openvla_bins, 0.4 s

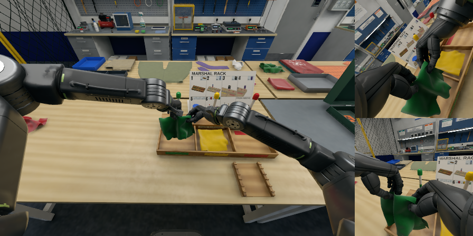R 45 9 550, -72 51 46, -5 -71 71, 0, tips 13 36 103, 18 48 105, 3 49 105, -10 44 102, -24 46 92. L -9 1 540, 0 70 71, -44 64 -63, 0, tips 13 -39 101, 18 -50 104, 3 -49 103, -11 -47 102, -24 -49 92. Base. Head 0 45. Camera 636, 0 -70 -71

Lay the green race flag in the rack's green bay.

129 127 126 127 132 122 0 128 129 128 128 128 128 128 127 128 128 128 128 129 127 128 128 128 128 129 109 109 0 128 128 128 128 128 128 128 128 128 128 128 128 128 128 128 128 128 128 128 128
